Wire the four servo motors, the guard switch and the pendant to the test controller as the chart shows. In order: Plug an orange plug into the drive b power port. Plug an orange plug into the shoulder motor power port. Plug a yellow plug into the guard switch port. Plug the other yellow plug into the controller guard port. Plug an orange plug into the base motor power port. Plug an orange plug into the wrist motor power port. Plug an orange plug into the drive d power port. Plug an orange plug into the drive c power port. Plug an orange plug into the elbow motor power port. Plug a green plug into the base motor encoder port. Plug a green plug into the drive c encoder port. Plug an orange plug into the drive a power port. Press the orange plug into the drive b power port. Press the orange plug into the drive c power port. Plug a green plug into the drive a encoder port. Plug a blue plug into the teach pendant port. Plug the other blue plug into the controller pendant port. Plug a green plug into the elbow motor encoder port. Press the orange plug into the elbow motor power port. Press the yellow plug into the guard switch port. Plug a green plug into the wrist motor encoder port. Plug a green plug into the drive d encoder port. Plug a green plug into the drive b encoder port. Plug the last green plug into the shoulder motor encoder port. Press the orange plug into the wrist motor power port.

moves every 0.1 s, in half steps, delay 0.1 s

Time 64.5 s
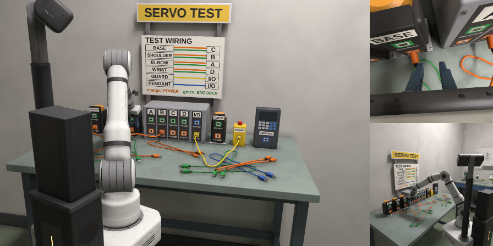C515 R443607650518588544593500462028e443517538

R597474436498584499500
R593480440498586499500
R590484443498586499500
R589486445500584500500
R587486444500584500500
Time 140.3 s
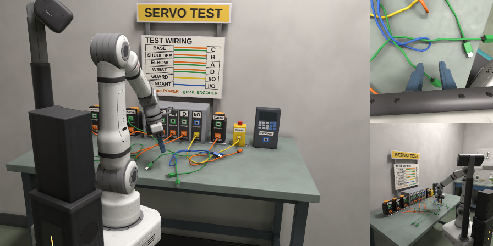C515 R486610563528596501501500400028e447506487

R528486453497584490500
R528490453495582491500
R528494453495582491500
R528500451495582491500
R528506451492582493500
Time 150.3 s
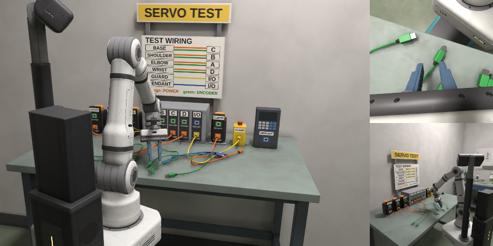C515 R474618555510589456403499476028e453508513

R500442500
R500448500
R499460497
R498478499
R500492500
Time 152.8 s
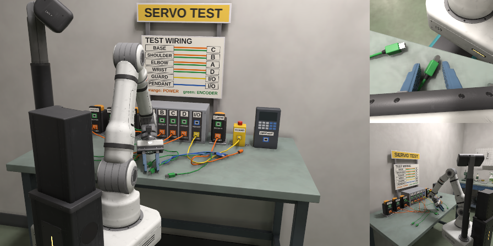C515 R471628549514576437402499478039e454513529

R500500500
hold
R500500500500500500461
hold
hold
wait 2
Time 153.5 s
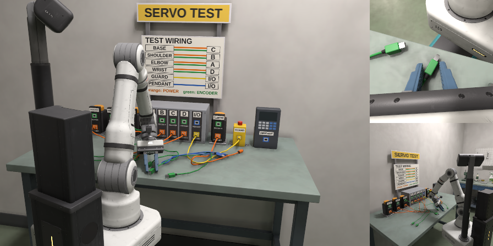C515 R471628549514576437402499478020e454513529

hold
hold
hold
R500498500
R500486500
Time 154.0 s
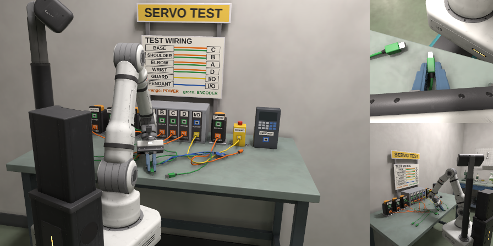C515 R471628549514576437402499478013e454513529

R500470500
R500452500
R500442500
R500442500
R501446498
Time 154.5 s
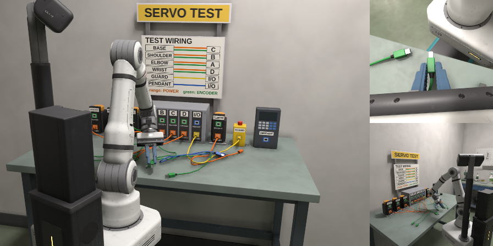C515 R471616549514576437402499478015e453510520

R500456500
R498466499
R498482499
hold
hold
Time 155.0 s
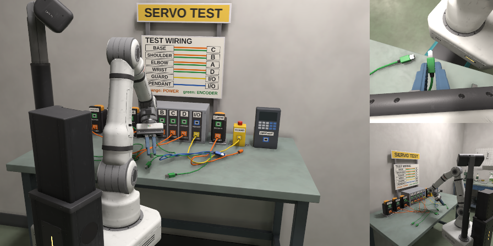C515 R471609549514576437402499478013e452509515

hold
hold
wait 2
R494482500500498500500
R485464500502494501500
R476444501506484502500
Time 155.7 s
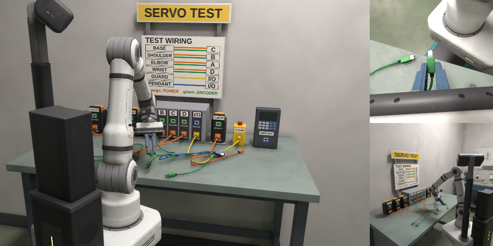C515 R470607549514576437403499477013e452508515

R471434501507472503500
R470426499511458504500
R472424500515448506500
R477422499516444509500
R484422502513442510500
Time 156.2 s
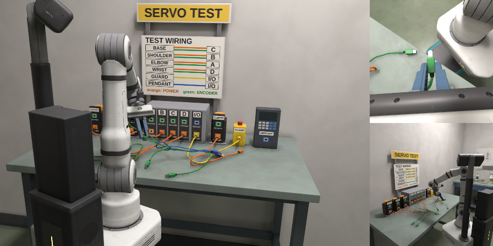C515 R463587549532584455419500442013e448506491

R488422502513444512500
R490420503510448513500
R491424501507460509500
R492432503504472506500
R495448502502484505500
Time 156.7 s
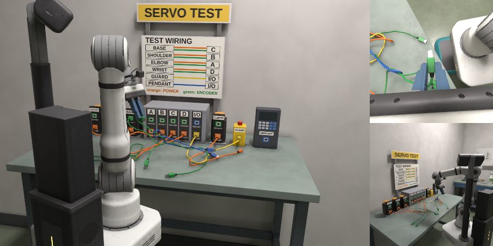C515 R462570550538589476447500415013e450507475

R495460502501492503500
R497478501
hold
hold
hold
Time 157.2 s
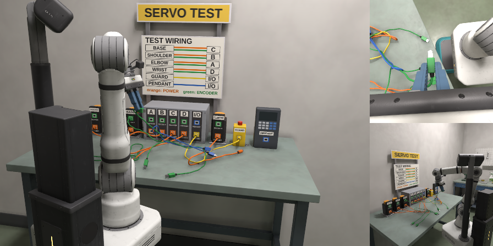C515 R461563550538590479451500413013e451507472

R494484515
R491468533
R488450551
R488436558
R488426562
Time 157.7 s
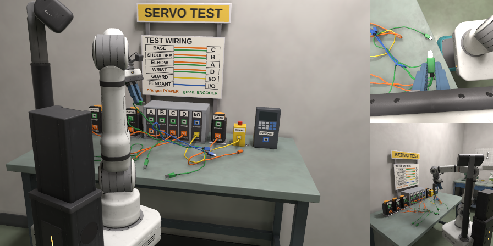C515 R459553559538590479451500413013e450506481

R491424565
R502438574
R514458583500498500500
R527494588499498502500
R537524586495494502500
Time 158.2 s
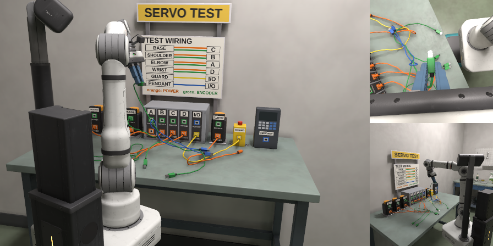C515 R460541579537590479452499412013e447506502

R541546581484478507500
R540556577471460512500
R536560571461446512500
R534562565454440512500
R530560559449438508500
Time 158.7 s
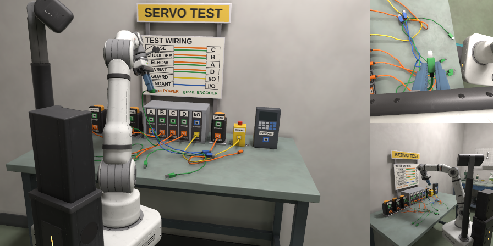C515 R470553598538587469480475405013e447510521

R530556555448438501500
R526554554448436494500
R523552550450436491500
R524552548452436485500
R524552546454436479500
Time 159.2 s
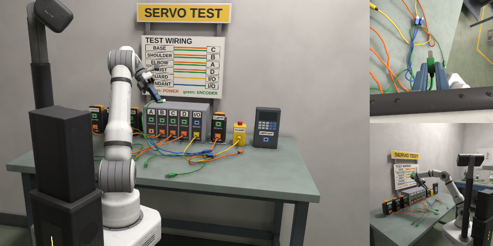C515 R476568614560569460527435429013e445520543

R524554546455436471500
R524554548459436468500
R523556550463436464500
R525558551468436461500
R526566554472436456500
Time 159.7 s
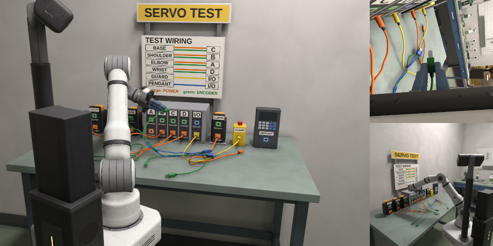C515 R481584629594531488529406482013e439526552

R524570557477438456500
R521568556485446462500
R518560551490458470500
R515550538497474481500
R510538528499488491500
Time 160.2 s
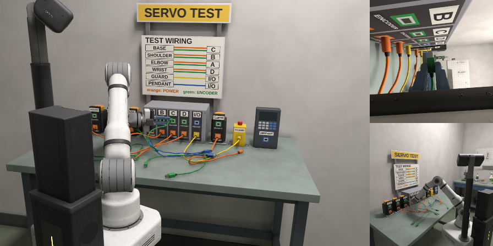C515 R484601643597502525502400502013e438534561

R503520514
R500506504500498500500
R500500500
hold
R501500503
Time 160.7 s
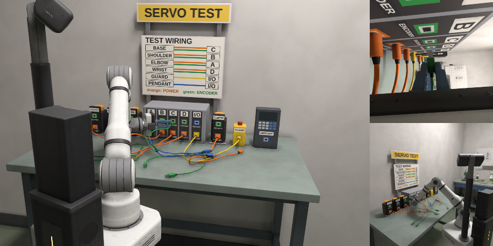C515 R485604644596501527501400502013e438536563

R503500508
R505498515
R504498517
R502498516
R501498513
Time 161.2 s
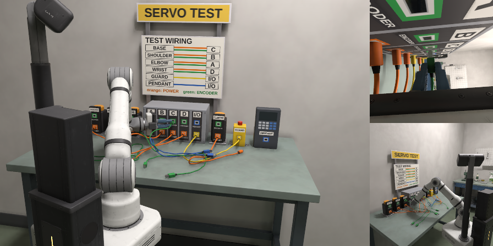C515 R485603648596501527501400502013e439538564

R504500512
R503500514
R503500519
R506500524
R507500525
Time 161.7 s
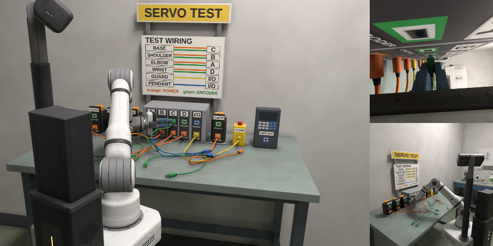C515 R486603651596501526501400502013e439540566

R506500522
hold
R504500510
R502500505501494498500
R503500503
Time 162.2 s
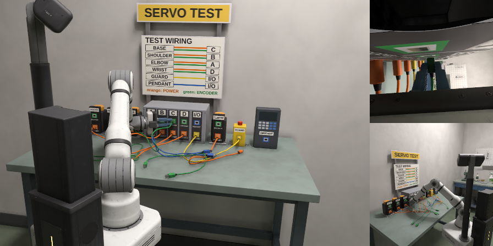C515 R486603652597501526500400502013e439540567

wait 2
R503500503500498500540
R503500503500498500540
R503500503500498500540
R503500503500498500540
R503500503500498500540
R503500503500498500540
R503500503500498500540
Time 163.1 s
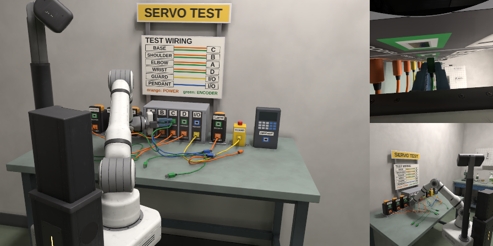C515 R486603652596501527500400502020e439540567

R500498500500500500540
R498498499502500501540
R498500499500500500540
R498500499500500500540
R500500500500500500540
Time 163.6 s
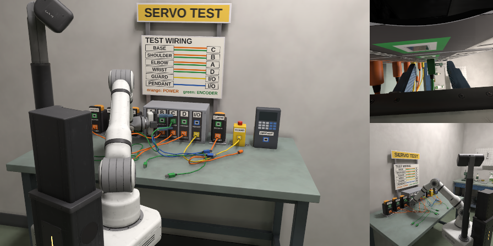C515 R486603652596501527500400502065e439540566

R500498500500500500540
R500498500500500500532
hold
hold
hold
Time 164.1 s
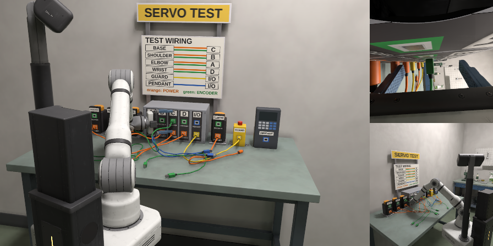C515 R486602652596500527500400502104e439540566

hold
R494510500
R484510498
R468512494
R457510489
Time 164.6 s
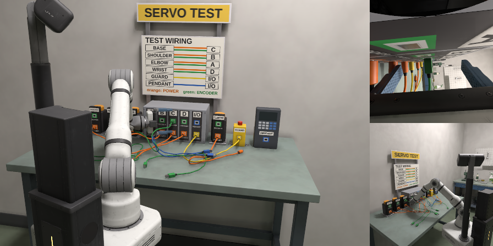C515 R486602652596500527499400501109e439540566

R455500482
R459480473
R469460455502504512500
R485442431503512529500
R504436415507520548500
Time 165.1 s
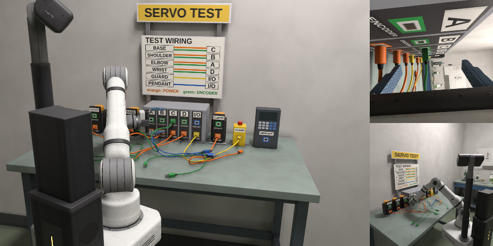C515 R476597644597505526504400501110e435531556

R520444407506526561500
R533458408502528570500
R540466412501528574500
R540474417498526575500
R542480422494524573500
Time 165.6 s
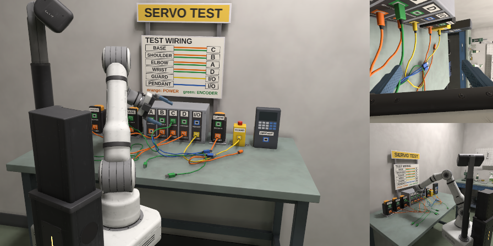C515 R484585621582556506557418492110e445513529

R544484423492520574500
R545488419489518575500
R549494416487514575500
R551504415486510572500
R551516421487508564500
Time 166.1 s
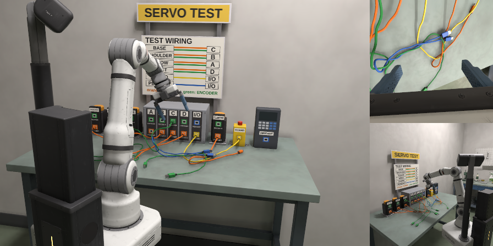C515 R495582603536593490592463486110e454509517

R546528434487504553500
R533538455490502535500
R522542479494500519500
R509534493
R504518500
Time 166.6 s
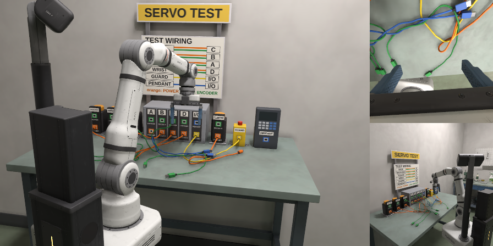C515 R506590589496598481599501484110e463510518

hold
hold
hold
R521496506504506500460
R549494513512512498460
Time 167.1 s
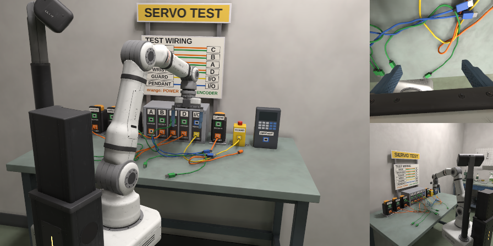C515 R507592589496598481599501484110e464511519

R580492521522522494460
R601488528532532489460
R618486533542544482460
R630488537546552477460
R631494540545552473460
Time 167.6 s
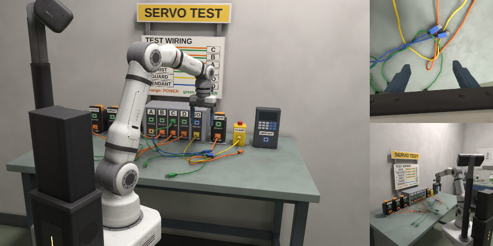C515 R528589594501600503593501462072e470512519

R627498538542550470465
R611510534535542473500
R591520530524530477500
R564532524513518484500
R536534517507510492500
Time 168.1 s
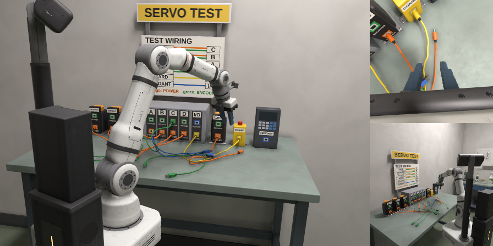C515 R560590603530591530570500429028e478515521

R514522508503504497500
R504508501
hold
hold
R513526512500498500500
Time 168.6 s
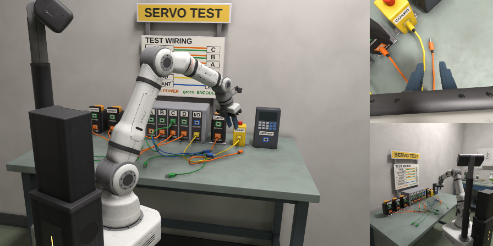C515 R563594604533589531568500427028e479516522

R525554523500494500500
R530570527500494500500
R528564522500494500500
R523556518501494498500
R523556518
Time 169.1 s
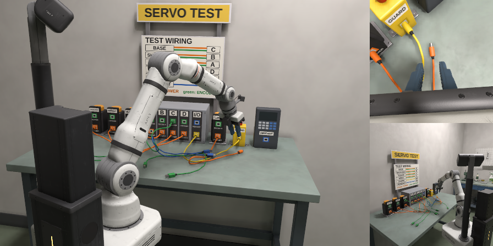C515 R568606609531590532571500429028e486521529

R519554516500496500500
R516548515
R514544512500496500500
R513540512
R510536508
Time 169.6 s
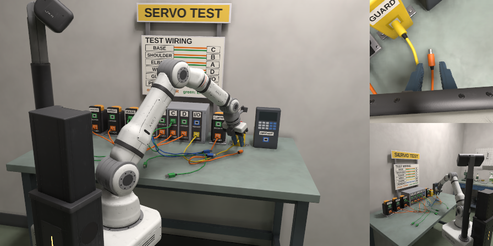C515 R573620613530590533574500432028e494529536

R508532507
R505528504501498498500
R503526503
R500518500500500500500
R500512500
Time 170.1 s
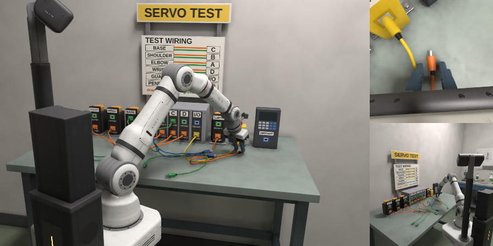C515 R575628615530589533574500433028e497532538

hold
hold
hold
R504500506
R507500509
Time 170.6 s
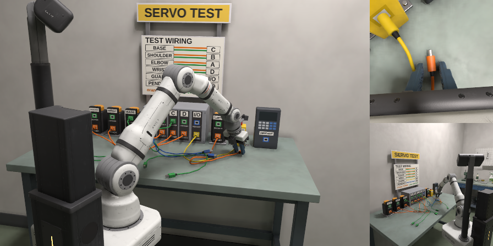C515 R575629615530589533574500433028e497532538

R508502507
hold
hold
hold
R500498500500500500472
hold
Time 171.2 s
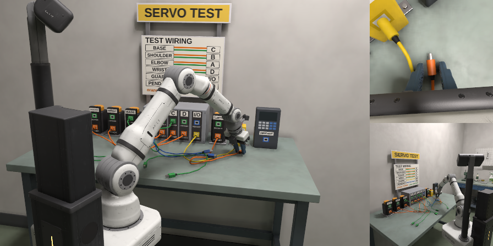C515 R576629616530589533574500433028e498533539

hold
hold
hold
hold
hold
R504490495
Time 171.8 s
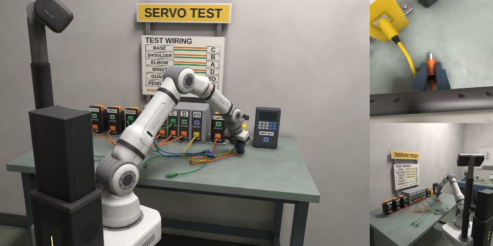C515 R576629616530589533574500433015e498533539

R511478489
R521472480
R526474474
R526482474
R521486480
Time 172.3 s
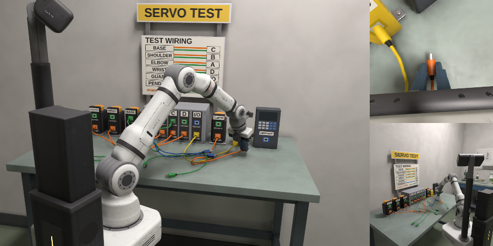C515 R580624612530589533574500433015e498531536

R513492490
hold
hold
hold
R506498481
R512494460500502500500
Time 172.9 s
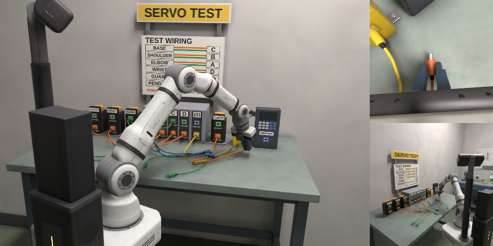C515 R582622610530589533574500433015e499531534

R517488436500508500500
R521488422500516500500
R524488413500524500500
R527486407500530500500
R522484403498536499500
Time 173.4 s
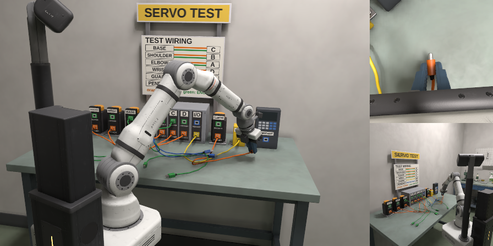C515 R587620594533589530567500426015e498527527

R515486403498540499500
R501486406500544500500
R486488406500544500500
R471488406498544499500
R464488408497540501500
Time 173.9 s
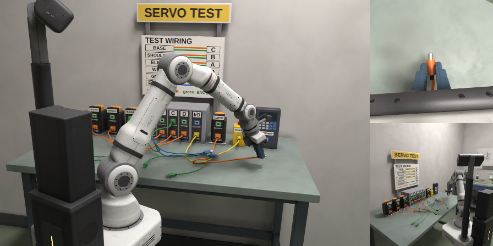C515 R589616566543589515533500406015e491518516

R461488409499536502500
R462488412499530502500
R466490419500524500500
R469490432498516499500
R477492445
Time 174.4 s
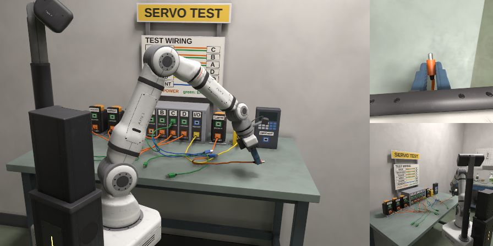C515 R580614543545589503506500400015e480512507

R482494458499504502500
R492496477
R497498492
hold
hold
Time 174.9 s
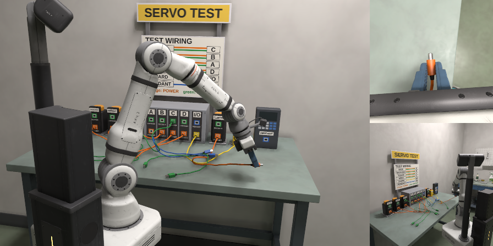C515 R577613536545590501503500400015e478511504

R500500500
hold
hold
hold
hold
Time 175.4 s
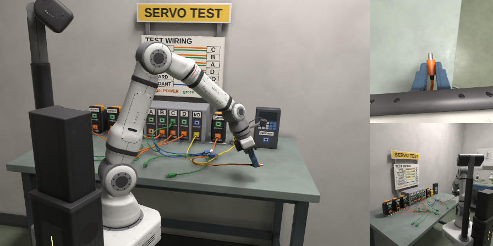C515 R577613536545590501503500400015e478511504

R483498489
R462496476
R440492463501496498500
R429492456500494500500
R418490452499492502500
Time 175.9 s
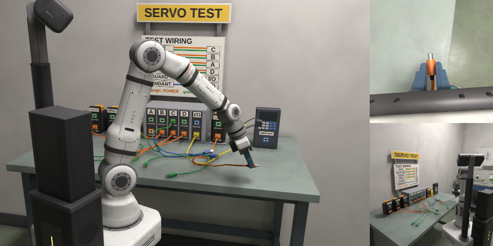C515 R568612530545589502505500400014e467508499

R415486455499490502500
R412474471500486500500
R415462492500484500500
R420448511499482502500
R424440523499482502500
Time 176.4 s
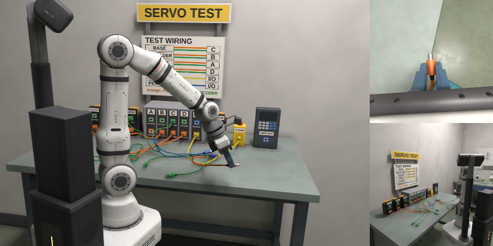C515 R547605523545589507516500401015e443506489

R425438530499482502500
R426438535499480502500
R427438537502480501500
R428438540502480501500
R426446550499480502500
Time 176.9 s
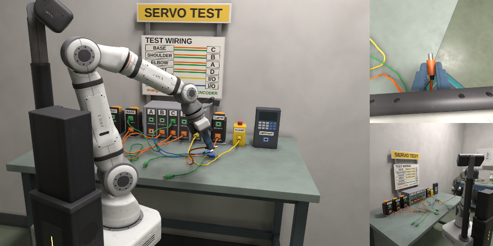C515 R527590531543589514532500405015e424510475

R427456559499482502500
R428464566501484503500
R429466569502484501500
R429468570502486501500
R429470569499488502500
